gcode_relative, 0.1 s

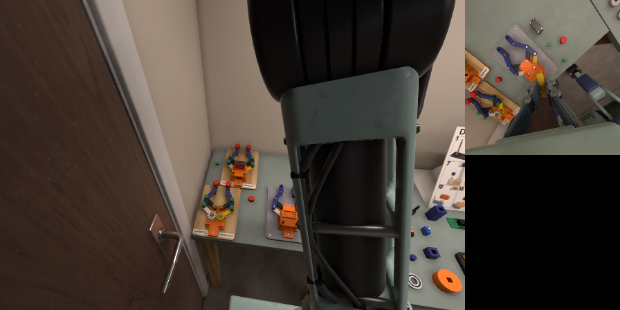R 363 -14 951, 0 0 -100, -50 -87 0, 14. Base. Camera -1 147 1536, 68 10 -73, 14 -99 0

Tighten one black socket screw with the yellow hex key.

G91 G1 X0.5 Y0.1 Z0.3 A0.0 B0.1 C0.9 S0.4
